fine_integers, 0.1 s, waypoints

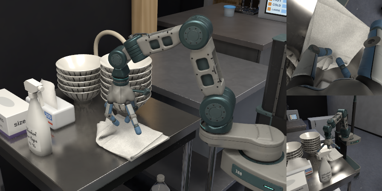R 300 -463 899, 0 0 -100, 97 -24 0, 24, tips 0 -22 156, 123 0 139, 0 21 155, -124 0 138. Camera 1116 430 1583, -65 -62 -43, -69 72 1
29976,-46322,89949,-24665,-19400,3,2388,0,-2238,15566,12340,0,13869,0,2050,15506,-12367,0,13842

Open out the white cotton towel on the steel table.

30366,-47012,90236,-24575,-19511,15,3391,0,-2621,15770,12370,0,13745,0,2615,15755,-12399,0,13717
